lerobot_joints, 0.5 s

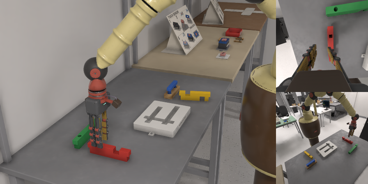R joints -30 51 22 65 0 41 31, 653 354 105, 0 0 -100, -3 -100 0, 43. Torso joints 419. Base. Camera 36 1302 811, 39 -82 -42, -91 -42 -3
{"j1.pos": -29.5, "j2.pos": 50.7, "j3.pos": 22.5, "j4.pos": 64.7, "j5.pos": 0.1, "j6.pos": 41.4, "j7.pos": 31.4, "grip.pos": 33, "t1.pos": 419.1, "forward.pos": 0.0, "left.pos": 0.0, "turn_left.pos": 0.0}

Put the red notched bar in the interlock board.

{"j1.pos": -26.7, "j2.pos": 49.3, "j3.pos": 24.5, "j4.pos": 67.4, "j5.pos": 0.0, "j6.pos": 38.4, "j7.pos": 25.5, "grip.pos": 33, "t1.pos": 419.1, "forward.pos": 0.0, "left.pos": 0.1, "turn_left.pos": 0.0}
